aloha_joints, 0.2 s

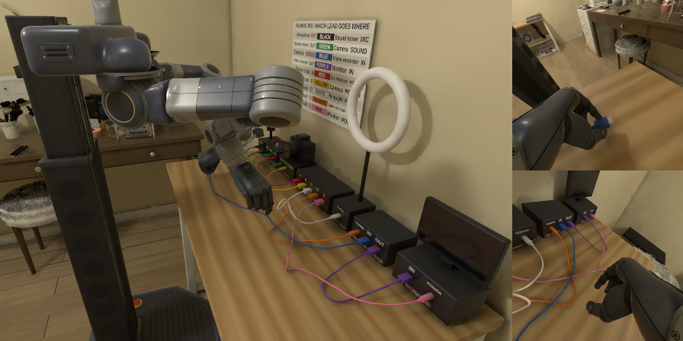R joints 32 93 -124 126 -125 97 -4, 363 -207 112, 19 7 -98, 34 -94 0, 14, tips 15 27 125, 15 67 125, 7 44 74, -10 40 66, -21 39 59. L joints 33 78 -124 96 -82 94 68, 282 235 37, 3 39 -92, 100 -8 0, 4, tips 15 -34 124, 15 -61 125, 6 -45 63, -10 -42 56, -22 -42 51. Torso joints 583. Base. Camera 131 -900 567, 27 87 -43, 96 -29 0
[0.572, 1.367, -2.158, 1.670, -1.432, 1.633, 1.185, 0.04, 0.015, -0.034, 0.124, 0.015, -0.061, 0.125, 0.006, -0.045, 0.063, -0.010, -0.042, 0.056, -0.022, -0.042, 0.051, 0.553, 1.622, -2.159, 2.200, -2.190, 1.686, -0.076, 0.14, 0.015, 0.027, 0.125, 0.015, 0.067, 0.125, 0.007, 0.044, 0.074, -0.010, 0.040, 0.066, -0.021, 0.039, 0.059, 0.583, 0.000, 0.000, 0.000]

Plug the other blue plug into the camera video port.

[0.560, 1.378, -2.153, 1.686, -1.434, 1.644, 1.177, 0.00, 0.019, -0.063, 0.111, 0.021, -0.031, 0.111, 0.006, -0.045, 0.063, -0.011, -0.042, 0.056, -0.021, -0.042, 0.051, 0.553, 1.623, -2.158, 2.200, -2.189, 1.686, -0.076, 0.15, 0.015, 0.027, 0.125, 0.015, 0.067, 0.126, 0.007, 0.044, 0.074, -0.010, 0.040, 0.065, -0.021, 0.040, 0.059, 0.583, 0.000, 0.000, 0.000]
